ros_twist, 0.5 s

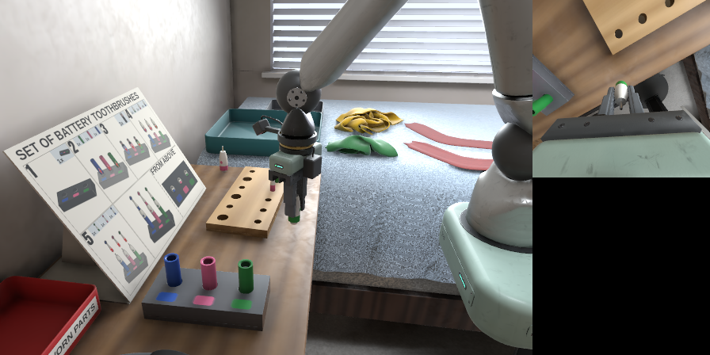R 442 36 90, 0 0 -100, -46 -89 0, 22. Base. Camera 386 698 467, 15 -89 -43, -99 -16 -1

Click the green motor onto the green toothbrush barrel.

twist: {linear: {x: 0.076, y: 0.235, z: 0.081}, angular: {x: 0.00, y: 0.00, z: -1.23}}
gripper: {position: 0.000}
cmd_vel: {linear: {x: 0.000, y: 0.000}, angular: {z: 0.000}}
